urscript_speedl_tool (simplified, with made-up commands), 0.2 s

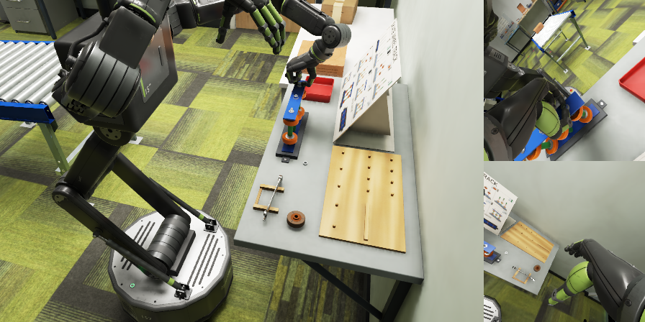R 4 318 708, 0 100 0, 96 0 -27, 96, tips 15 -12 123, 21 106 124, 4 106 125, -13 107 122, -28 104 102. L 166 656 1093, 0 100 -2, 89 -1 -46, 2, tips 18 -34 106, 19 -57 107, 7 -45 63, -10 -43 56, -22 -42 51. Base. Camera 1599, -2 67 75, 100 3 0

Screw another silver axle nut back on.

right: speedl(in_tool([0.000, 0.000, 0.000, 0.00, 0.00, 0.00]), a=5)
right: rq_move(0)
right: set_thumb([0.000, 0.000, 0.000])
right: set_index([0.000, 0.000, 0.000])
right: set_middle([0.000, 0.000, 0.000])
right: set_ring([0.000, 0.000, 0.000])
right: set_little([0.000, 0.000, 0.000])
left: speedl(in_tool([-0.002, -0.002, 0.000, 0.02, -0.01, 0.09]), a=5)
left: rq_move(244)
left: set_thumb([-0.001, 0.028, 0.012])
left: set_index([-0.005, -0.024, 0.008])
left: set_middle([0.000, 0.000, 0.000])
left: set_ring([0.000, 0.005, 0.000])
left: set_little([0.000, 0.000, 0.000])
set_base([0.000, 0.000, 0.00])
